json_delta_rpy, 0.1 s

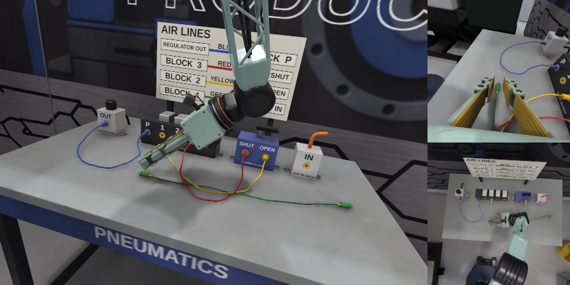R 815 -87 925, -5 75 -66, 100 7 0, 27. Camera 270 -383 1241, 90 20 -38, 26 -96 11

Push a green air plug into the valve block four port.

{"arm": {"position": {"x": -0.1, "y": -0.5, "z": -3.5}, "rotation": {"roll": 0.0, "pitch": 0.0, "yaw": -0.5}}}
